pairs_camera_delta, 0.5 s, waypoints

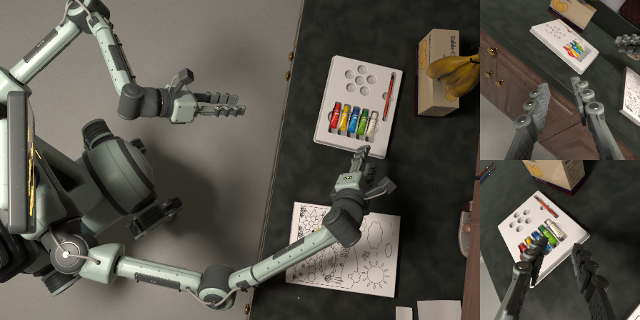R 300 0 983, 42 -53 73, 42 83 36, 37. L -15 -131 993, 87 -4 49, 40 63 -66, 33. Camera 1094, 0 -15 -99

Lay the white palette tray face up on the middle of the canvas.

R: position x=+56 y=-41 z=+48 rotation rx=+2.7 ry=-5.0 rz=+3.5 | L: position x=+46 y=+3 z=+34 rotation rx=-6.3 ry=+2.4 rz=-10.4
